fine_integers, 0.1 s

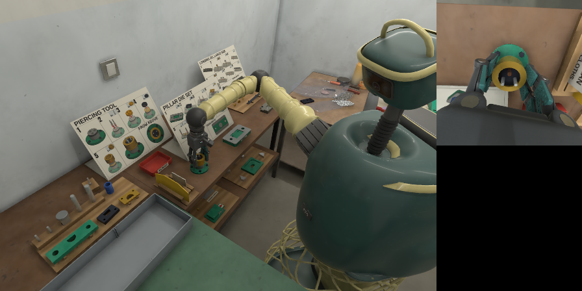R 497 -451 58, 0 0 -100, 89 46 0, 54. Base. Camera 605 436 866, -17 -76 -63, -98 22 0
49701,-45090,5847,-16358,-26756,-29,5380,0,0,0

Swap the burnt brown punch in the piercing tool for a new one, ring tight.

49644,-45041,6193,-14205,-27951,-32,4403,0,0,-6
